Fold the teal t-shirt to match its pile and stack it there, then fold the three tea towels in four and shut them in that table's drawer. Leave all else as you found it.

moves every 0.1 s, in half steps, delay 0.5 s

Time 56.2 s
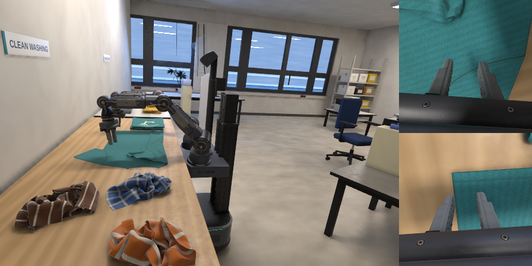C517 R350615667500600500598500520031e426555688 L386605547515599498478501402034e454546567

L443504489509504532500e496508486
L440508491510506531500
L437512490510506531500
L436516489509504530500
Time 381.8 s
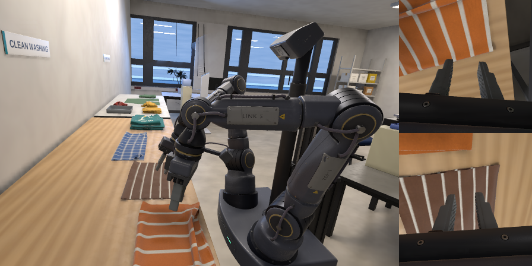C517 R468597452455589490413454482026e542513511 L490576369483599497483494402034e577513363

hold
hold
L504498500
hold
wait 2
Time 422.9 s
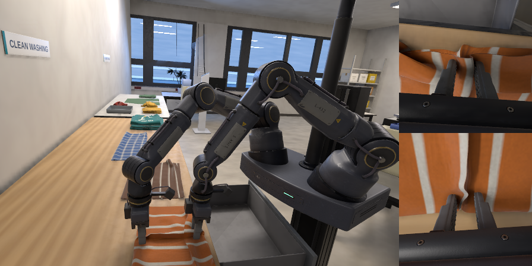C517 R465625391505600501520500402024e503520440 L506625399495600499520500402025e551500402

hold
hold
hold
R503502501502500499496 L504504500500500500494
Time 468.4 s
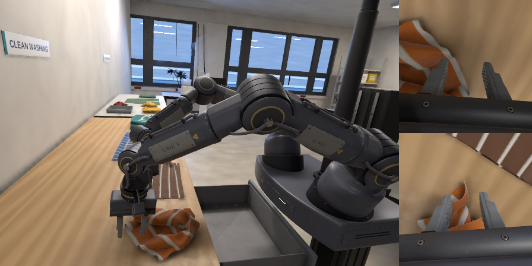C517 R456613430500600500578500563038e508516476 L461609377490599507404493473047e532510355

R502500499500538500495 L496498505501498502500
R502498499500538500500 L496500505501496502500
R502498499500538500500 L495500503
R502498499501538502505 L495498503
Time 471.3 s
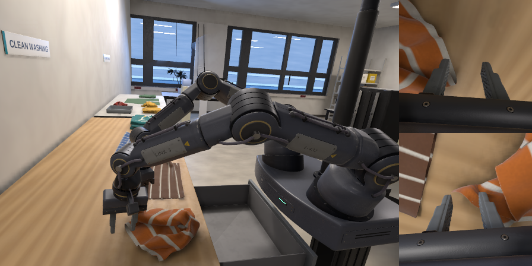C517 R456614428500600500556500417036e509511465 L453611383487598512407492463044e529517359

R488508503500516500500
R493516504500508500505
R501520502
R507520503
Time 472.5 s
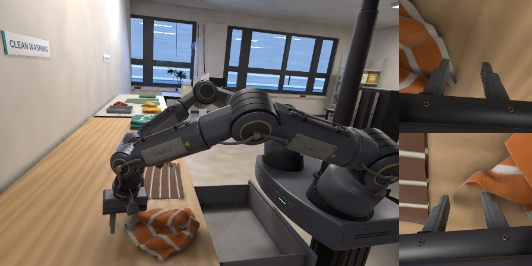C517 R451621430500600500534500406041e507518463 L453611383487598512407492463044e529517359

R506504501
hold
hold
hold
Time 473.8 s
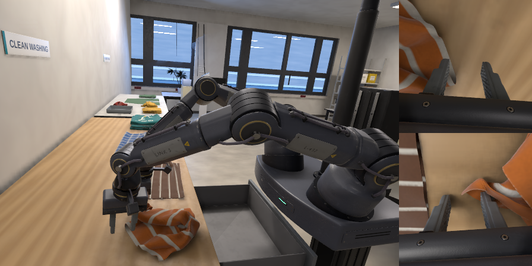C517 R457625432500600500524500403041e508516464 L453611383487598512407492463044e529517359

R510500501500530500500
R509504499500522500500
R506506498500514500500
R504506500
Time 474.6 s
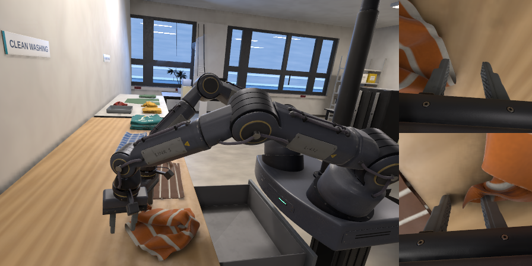C517 R460625431500600500476500403041e510512460 L453611383487598512407492463044e529517359

R501506494
R502506496502500499493
R502506496e496514500
R502504496502498499496
hold
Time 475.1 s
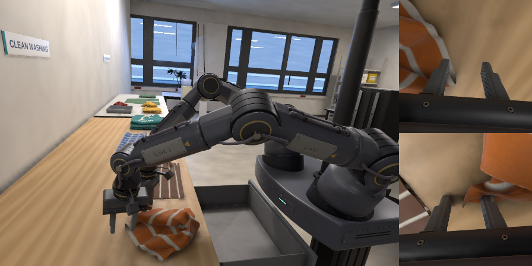C517 R460625431500600500475500403040e510512460 L453611383487598512407492463044e529517359

R502504496500500500495
R501504494500500500500
R501504494500500500495
R501504494
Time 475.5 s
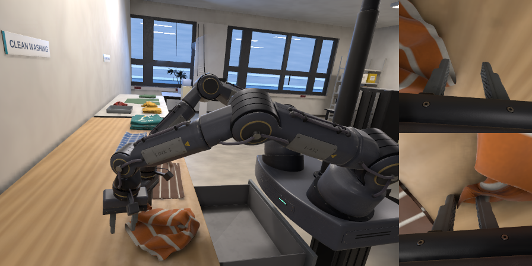C517 R460625430500600499475499403023e510513460 L453611383487598512407492463044e529517359

R501504494503498501495
R501504494
R501504494500500500497
R501504494
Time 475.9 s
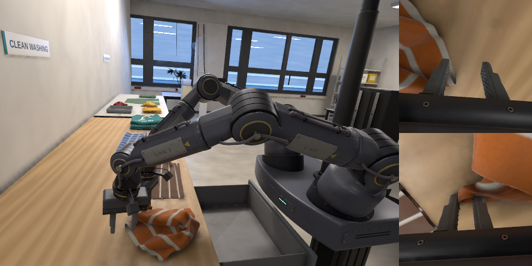C517 R460625429500600499475499403014e509513460 L453611383487598512407492463044e529517359

R502504496500500500505
hold
hold
R503504498500498500495
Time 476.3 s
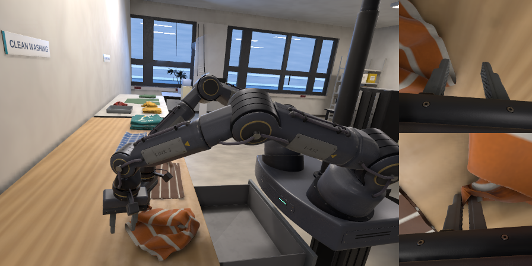C517 R459625428500600500475500403003e510514458 L453611383487598512407492463044e529517359

hold
hold
hold
hold
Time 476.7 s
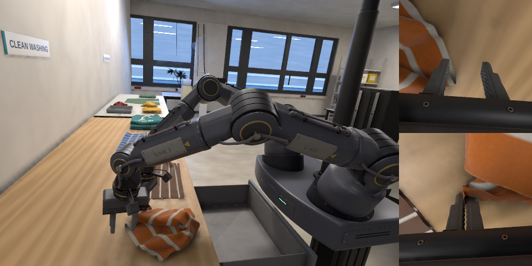C517 R459625427500600500475500403005e509514458 L453611383487598512407492463044e529517359

hold
R503502501
hold
R502500499
R502498499
R503496498
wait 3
R501488502500492500500
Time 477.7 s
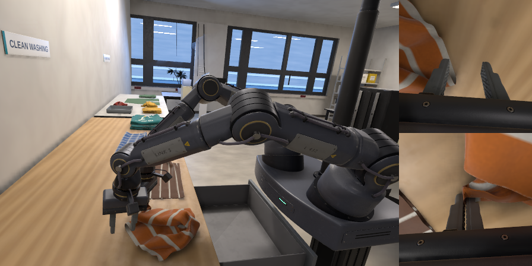C517 R459625427500600500475500403002e509514458 L453611383487598512407492463044e529517359

R500476500500482500500
R500464500500472500500 L503496501
R500462500500466500500
R503464501500464500500 L502496499498506501500
R503468501500462500500 L500496500497514502500
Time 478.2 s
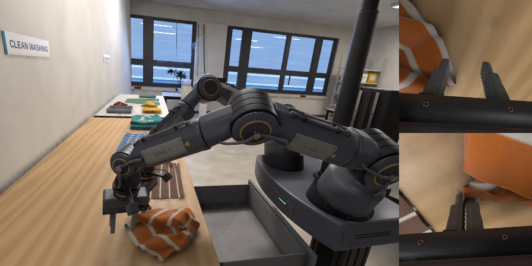C517 R459625427500600500476500403002e510514458 L453611383487598512407492463044e529517359

R502472503500462500500 L501494502498520504500
R502476503500462500500 L502494503498522504500
R502478503500462500500 L502496503498524504500
R504478502500462500500 L500496504497524502500
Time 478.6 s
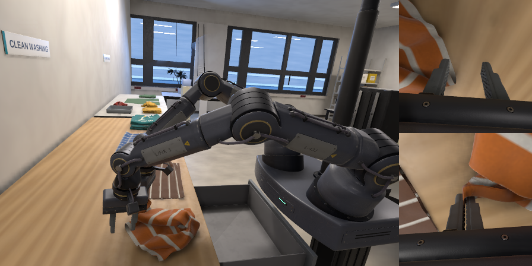C517 R459619427500600500493500400002e510510460 L453610383487598512407492463044e529517359

R502480503500462500500 L499496503497524502500
R503482505500462500500 L499494503497524502500
R502484506500464500500 L500496504498524504500
R502484506500464500500 L500496504498522504500
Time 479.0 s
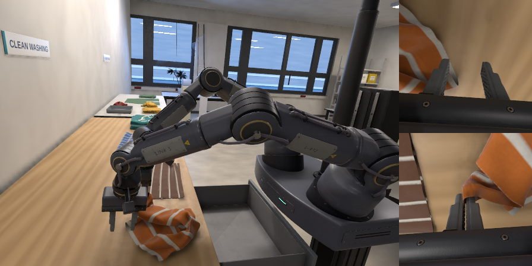C517 R459613427500600500523500403002e511507463 L453610384487598512403490477044e529517359

R502484503500462500500 L500498504498522504500
R502484503500462500500 L500498504497524502500
R502486503500462500500 L502498506495524503500
R503488505498462501500 L502498506495524503500
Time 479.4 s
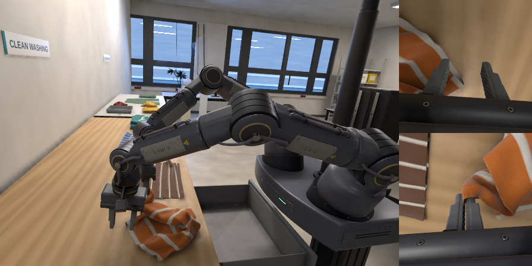C517 R459609428500600500546500411002e512505466 L452609384487598512401488493044e529518359

R503488505496462500500 L502498506497522502500
R503486505494462502500 L502498506497524502500
R502486506494464502500 L502500506497524502500
R503488505495464503500 L501500509495522503500
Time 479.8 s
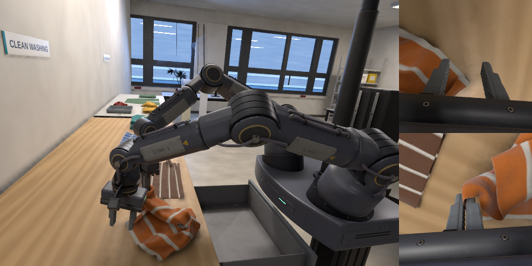C517 R459606429500600500568500426002e512504468 L452609385487598512401486510044e529518359

R503488505494462502500 L501500509495522503500
R504490507494462502500 L501498509495524503500
R502490506494464502500 L503498508497524502500
R503492505497464502500 L501498509497522502500
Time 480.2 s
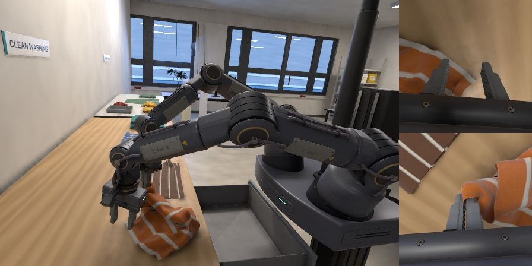C517 R459604430500600497587499450002e512503474 L452609387487599511406485529044e528519360

R502492506497464502500 L501500509497522502500
R502492506494462502500 L501500509495524503500
R503492508494462502500e496516527 L501500509495524503500
R504492507494464502500 L502498511497522502500
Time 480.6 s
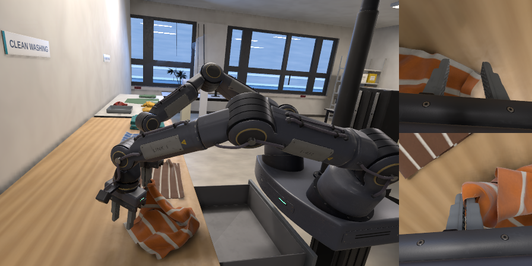C517 R459602431500600493596498472002e513503478 L451609388487599510411484543044e528520361

R503494505496472500500 L503500508497516502500
R504496502498480501500 L503500505498512501500
hold
L503498501500502500500
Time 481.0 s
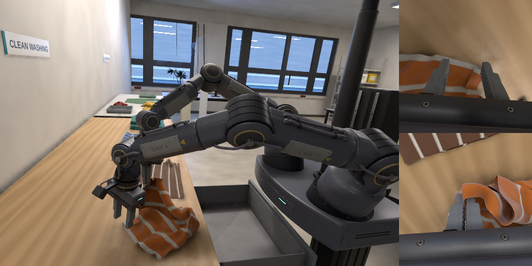C517 R459600432501599489600499498002e513504482 L451609390487599509420484557044e528521362

R502498499500500500500
hold
L502498499
hold
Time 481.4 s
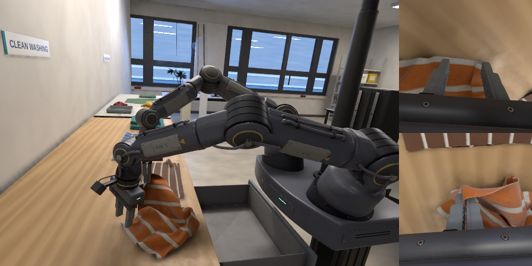C517 R459599434503599487598500519002e512506486 L451609392487599508428485568044e527521363

hold
hold
L503498501
L502498511497500502500
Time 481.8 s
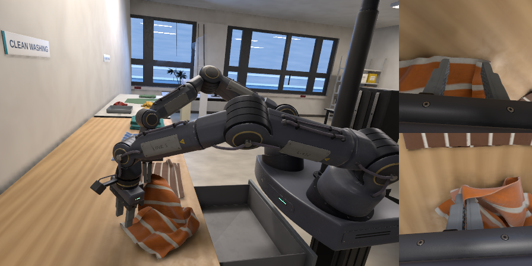C517 R459599434503599487598500520002e512506486 L451609392488599508429485568044e527521363

L500500522492502503505
L497506533486504504500
L495512534484504505500
L497516535483506506500
L498520530484504505497
L497528528489504505500
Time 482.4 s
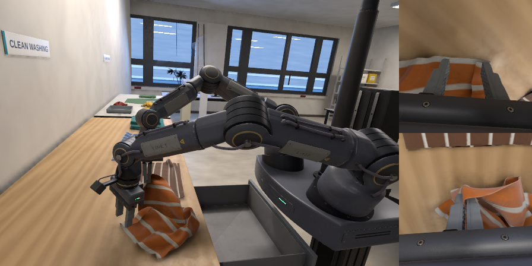C517 R459600434503599487598500520002e512506486 L451609393487599508428485568044e527521364

L496534524
L498540515
L500540512
L502532506
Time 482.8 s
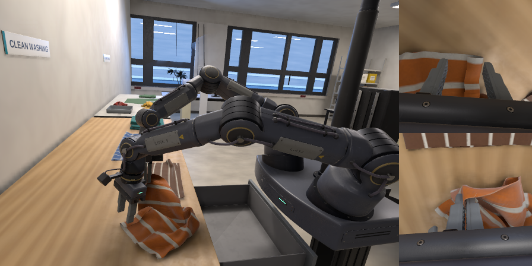C517 R459600434503599487598500520002e512506486 L449612400484599496432491572049e526524376

L501520502
L502510499
hold
hold
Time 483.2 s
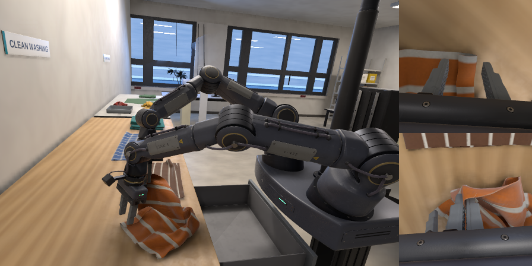C517 R459600434503599487598500520002e512506486 L448619405483598493432493573046e526530380

hold
L503500498494500494496
L506500498488500489491
hold
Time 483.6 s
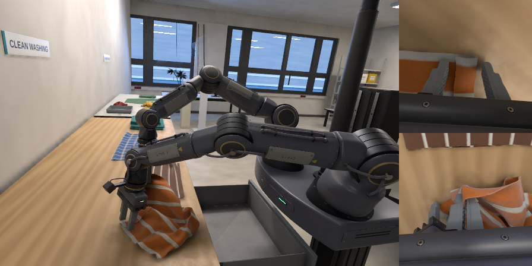C517 R459600434503599487598500520002e512506486 L448624406482598493432493573046e525535382

hold
hold
L503498498500500500496
hold
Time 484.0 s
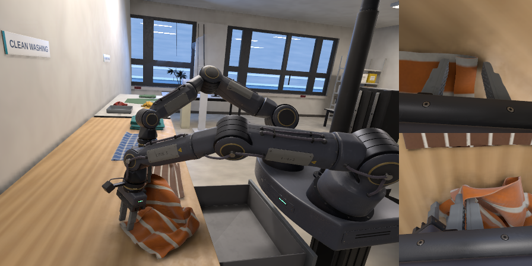C517 R459599434503599487598500520002e512506486 L448624405485598491432497574046e525536383

L502498499
hold
L503498498500500500496
L506498498
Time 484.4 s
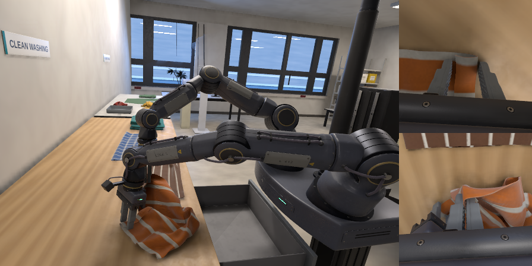C517 R459600434503599487598500520002e512506486 L448625406487598488432500574033e526541387

hold
hold
hold
L503498498500498500496
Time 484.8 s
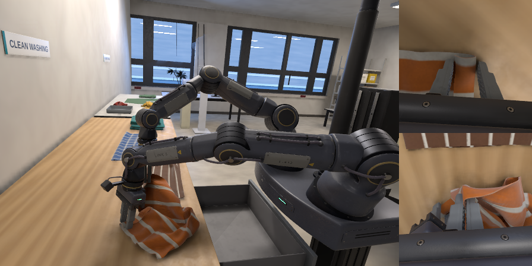C517 R459600434503599487598500520002e512506486 L448624405488599488432501574029e526541387

L503496498
hold
hold
L504498500500502500496
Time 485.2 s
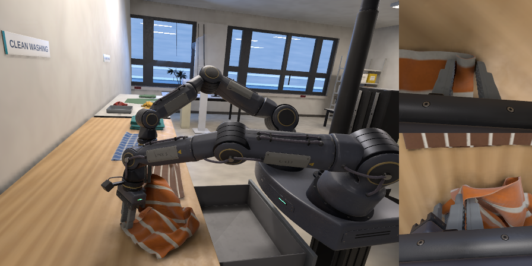C517 R459600434503599487598500520002e512506486 L448625405488599488432501574029e526541387

hold
L502496499
hold
hold
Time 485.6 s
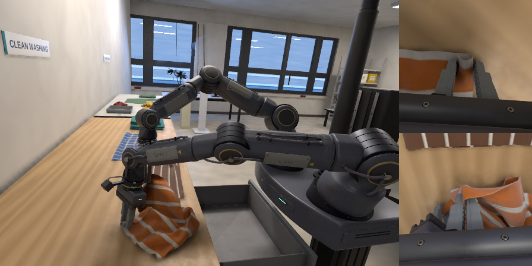C517 R459600434503599487598500520002e512506486 L448624405488599488432501573025e526541387

hold
hold
L506498498
hold
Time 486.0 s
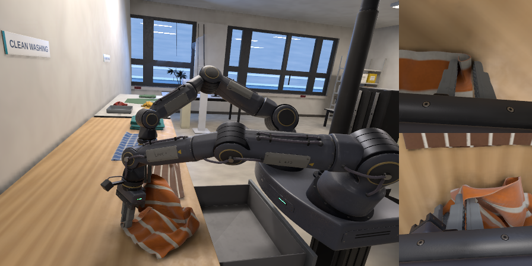C517 R459600434503599487598500520002e512506486 L448624405488599488432501574021e526541387

L505496497
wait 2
L503498498
L503498498500500500495
hold
